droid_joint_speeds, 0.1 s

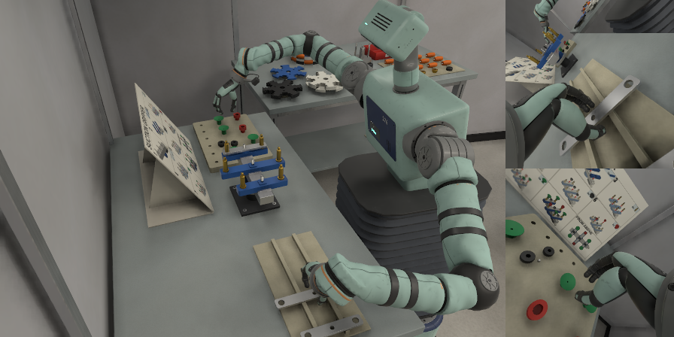R joints 55 95 -38 109 100 -66 46, 536 -379 90, 0 0 -100, 99 12 0, 27, tips 13 20 104, 18 60 106, 3 59 105. L joints 22 66 7 95 142 -115 -29, 438 390 3, 1 -3 -100, -13 99 -3, 36, tips 12 -15 104, 18 -63 105, 4 -64 105. Torso joints 180. Base. Camera 656 911 750, -13 -80 -58, -98 18 -3

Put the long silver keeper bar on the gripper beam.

[0.00, 0.00, 0.00, 0.00, 0.00, 0.00, 0.00, 0.66, 0.000, 0.000, 0.000, 0.000, 0.000, 0.000, 0.000, 0.000, 0.000, 0.00, 0.00, 0.00, 0.00, 0.00, 0.00, 0.00, 0.66, 0.000, 0.000, 0.000, 0.000, 0.000, 0.000, 0.000, 0.000, 0.000, 0.000, 0.000, 0.000, 0.00]
